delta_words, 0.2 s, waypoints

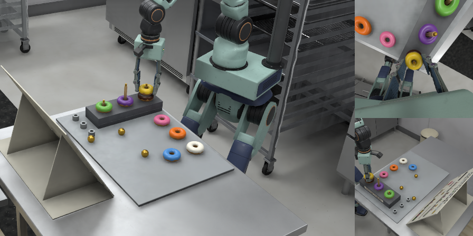R -14 1001 1825, 0 100 0, -98 0 17, 50. Base. Camera 1098, 5 52 85, 100 -9 0

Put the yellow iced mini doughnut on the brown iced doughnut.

R down 2 close 1 B500500500
